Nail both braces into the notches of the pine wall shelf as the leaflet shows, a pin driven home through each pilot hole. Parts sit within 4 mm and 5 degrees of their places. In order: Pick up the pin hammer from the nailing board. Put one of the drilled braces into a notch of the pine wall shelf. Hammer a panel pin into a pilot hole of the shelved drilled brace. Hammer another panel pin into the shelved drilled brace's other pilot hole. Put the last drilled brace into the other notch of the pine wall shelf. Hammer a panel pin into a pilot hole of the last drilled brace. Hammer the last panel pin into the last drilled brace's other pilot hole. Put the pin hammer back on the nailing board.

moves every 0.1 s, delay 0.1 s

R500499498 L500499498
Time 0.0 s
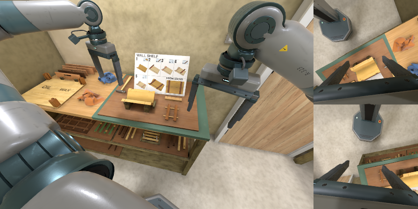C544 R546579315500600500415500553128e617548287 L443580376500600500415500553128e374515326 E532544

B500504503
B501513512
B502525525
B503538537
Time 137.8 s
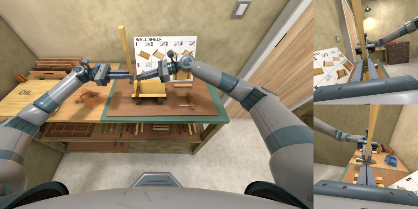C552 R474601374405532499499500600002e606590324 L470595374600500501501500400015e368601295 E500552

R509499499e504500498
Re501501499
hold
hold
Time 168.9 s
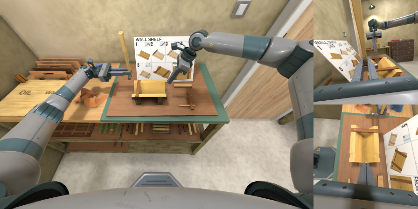C552 R518615382461592508516499599001e614547328 L461609399600500504504500400015e385601311 E500552

R461481506502535503500
R460483506502535502500
R461483506502536503500
R462483506503536502500
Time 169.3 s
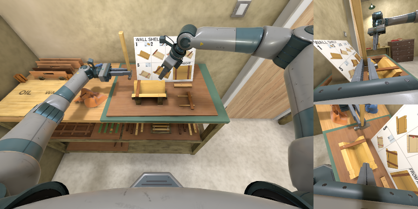C552 R505608385465590525554498584001e607540331 L461609399600500504504500400015e386601311 E500552

R463483506503536503500
R463482506503536503500e445480514
R464483505502537503500
R464483504502536502500
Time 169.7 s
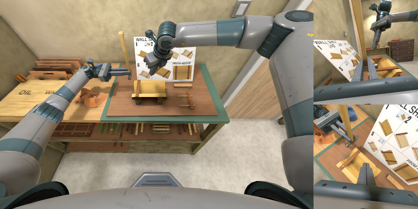C552 R492603387477589540584498554001e591534336 L461609399600500504504500400015e386601311 E500552

R465484503502535502500
R465484503503533502500
R460484502502529502500
R451483501502524501500
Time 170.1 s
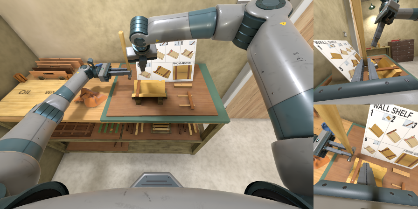C552 R480598389493587548599499516001e570528339 L461609399600500504504500400015e386601311 E500552

R442482499501518501500
R436482497501513500500
R434482496501509500500
R435483496501507500500
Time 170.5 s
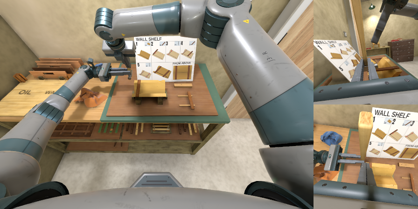C552 R460592389503587549600500495001e545526338 L461609399600500504504500400015e386601311 E500552

R446485496501506500500
R460488496501505501500
R478492497
hold
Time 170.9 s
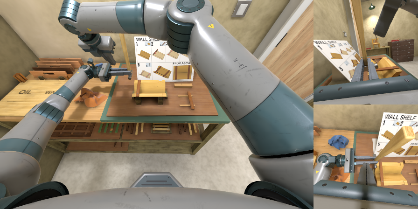C552 R442588388507587548599500487001e521526331 L461609399600500504504500400015e386601311 E500552

R499498499
hold
hold
R501499498
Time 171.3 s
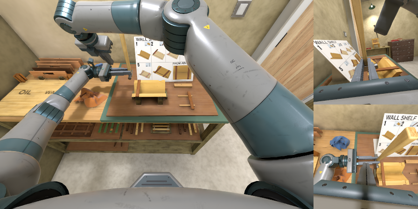C552 R440587388506587549599500487001e518526330 L461609399600500504504500400015e386601311 E500552

hold
R503499499500499500500
R510501499501495500500
R519503499501490500500
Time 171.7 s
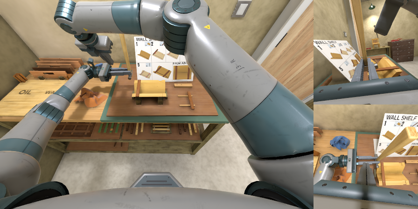C552 R440587388506587549599500488001e518526330 L461609399600500504504500400015e386601311 E500552

R534507499502481500500
R546510498502474500500
R555512498502469500500e591503521
R558513496502467501500e597506515
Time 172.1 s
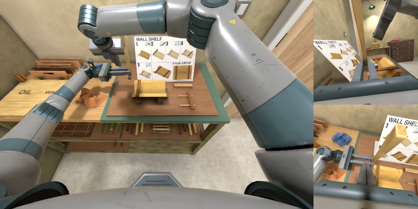C552 R452590388495585552599500510001e535525336 L461609399600500504504500400015e386601311 E500552

R555515497502466501500
R548516497502466501500
R535518501502466501500
R522518504502466502500
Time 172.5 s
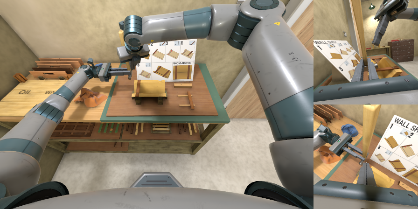C552 R469595388474584548588500548001e566528340 L461609399600500504504500400015e385601311 E500552

R512519507502466503500
R506519507502466504500 L501498498
R505519508502466504500 L506498496
R504518508502466504500 L512498494500501500500
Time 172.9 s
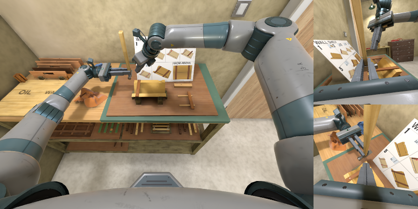C552 R473602390455582535562501579001e583538339 L461609399600500504504500400015e385601311 E500552

R505517507502466504500 L517498491
R505518506502466504500 L519497490500502500500
R505518505502467504500 L519497489
R505518505503469504500 L517496490500502500500
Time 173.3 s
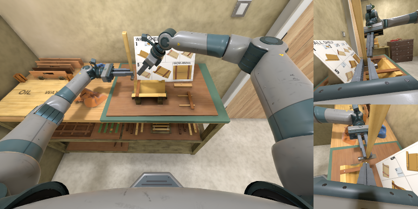C552 R474609393441579515527501596001e588550339 L466608397600501503503500400015e385602310 E500552

R502522503502476503500 L512497492
R499526501502484502500
R496527499
R495523499
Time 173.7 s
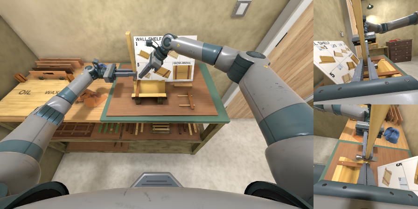C552 R475617394436577500500500600001e584562339 L470608394600501502502500400015e385603309 E500552

R497514499
hold
hold
hold
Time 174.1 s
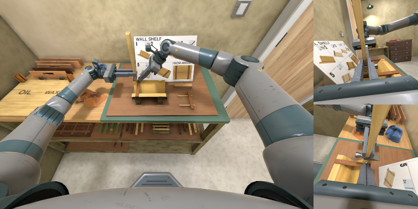C552 R473622394436577500499499600001e581566339 L470608394600501502502500400015e385603309 E500552

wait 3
R500500498 L504499499
R499501497 L507499499
R499503496 L509499498
R499503496499499500500 L509498498500500501500
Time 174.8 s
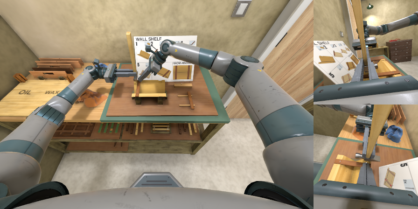C552 R473622394436577500499499600001e582566339 L471608395600501502502500400015e386603310 E500552

hold
L504498498
L501501498
R501499498 L501504498
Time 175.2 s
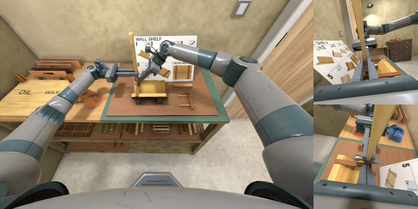C552 R473623394436577499498500600001e581567339 L473608394600502502502500400015e386603310 E500552

L501507499
L501508499
L501510499500500502500
L501511499500500504500
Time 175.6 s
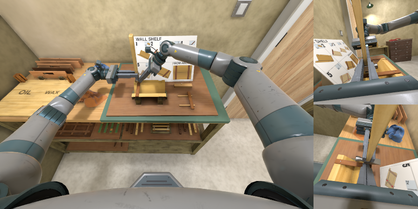C552 R473623394436577499498500600001e581567339 L472611394600501501501500400015e387604310 E500552

L501514499500500505500
L500519499500500506500
R500498499500500500500 L500523499499500507500
L500526500499500508500
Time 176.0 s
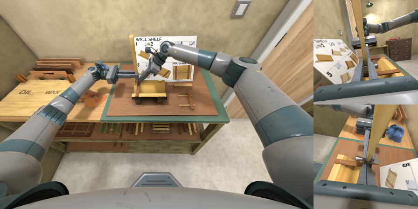C552 R473624394436577499499500600001e581567340 L472611395600502501501501400015e387604311 E500552

R500498499 L501525500
L501525500499499508500
hold
hold
